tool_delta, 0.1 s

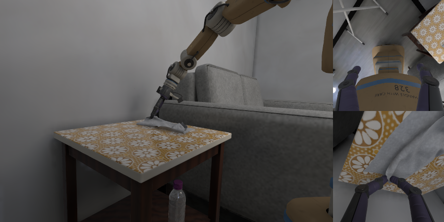R -58 115 807, -46 88 -12, -5 -16 -99, 2, tips 0 -8 146, 0 11 146. L 92 -268 116, 0 100 0, -9 0 100, 126, tips 0 75 146, 0 -74 147. Camera 650, 0 11 99, 100 -3 0

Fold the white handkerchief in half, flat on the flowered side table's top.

R500500500500500500520t500488500i500510500 L500500500
